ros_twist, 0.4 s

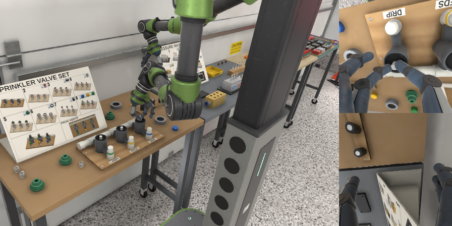R 643 -224 171, 0 0 -100, 100 0 0, 126, tips 0 -75 146, 12 74 147, -12 74 147. L 374 105 97, 4 -16 -99, 24 96 -14, 19, tips 0 7 144, 12 -46 147, -12 -13 149. Camera -433 893 792, 55 -67 -50, -73 -67 11

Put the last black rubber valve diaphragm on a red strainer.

right_twist: {linear: {x: 0.000, y: 0.000, z: 0.000}, angular: {x: 0.00, y: 0.00, z: 0.00}}
right_gripper: {position: 0.126}
right_thumb: {thumb_x: 0.000, thumb_y: 0.000, thumb_z: 0.000}
right_index: {index_x: 0.000, index_y: 0.000, index_z: 0.000}
right_middle: {middle_x: 0.000, middle_y: 0.000, middle_z: 0.000}
left_twist: {linear: {x: 0.001, y: -0.005, z: -0.002}, angular: {x: 0.00, y: 0.00, z: 0.00}}
left_gripper: {position: 0.005}
left_thumb: {thumb_x: 0.000, thumb_y: 0.000, thumb_z: 0.000}
left_index: {index_x: 0.000, index_y: 0.000, index_z: 0.000}
left_middle: {middle_x: 0.000, middle_y: 0.000, middle_z: 0.000}
